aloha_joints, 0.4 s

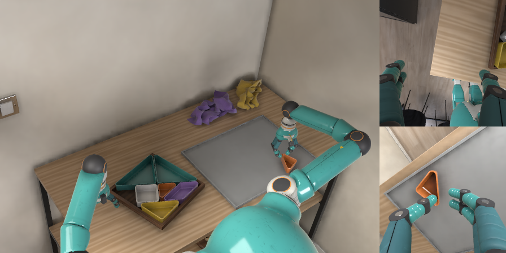R joints 103 136 -83 114 106 -83 -52, 297 -562 96, -5 -6 -100, 60 80 -8, 20, tips 0 -19 145, 12 18 146, -12 18 146. L joints 126 86 -70 106 -68 104 -38, 468 275 210, 0 0 -100, 0 -100 0, 126, tips 0 75 145, 12 -74 147, -12 -74 147. Torso joints 356. Base. Camera -380 828 1469, 50 -57 -65, -71 -70 7
[2.203, 1.505, -1.215, 1.857, -1.187, 1.819, -0.656, 1.00, 0.000, 0.075, 0.145, 0.012, -0.074, 0.147, -0.012, -0.074, 0.147, 1.790, 2.368, -1.451, 1.985, 1.852, -1.457, -0.903, 0.16, 0.000, -0.019, 0.145, 0.012, 0.018, 0.146, -0.012, 0.018, 0.146, 0.356, 0.000, 0.000, 0.000]

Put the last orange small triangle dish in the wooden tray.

[2.203, 1.505, -1.215, 1.856, -1.187, 1.820, -0.656, 1.00, 0.000, 0.075, 0.145, 0.012, -0.074, 0.147, -0.012, -0.074, 0.147, 1.806, 2.376, -1.515, 1.979, 1.827, -1.420, -0.928, 0.16, 0.000, -0.018, 0.145, 0.012, 0.019, 0.146, -0.012, 0.017, 0.146, 0.356, 0.000, 0.000, 0.000]
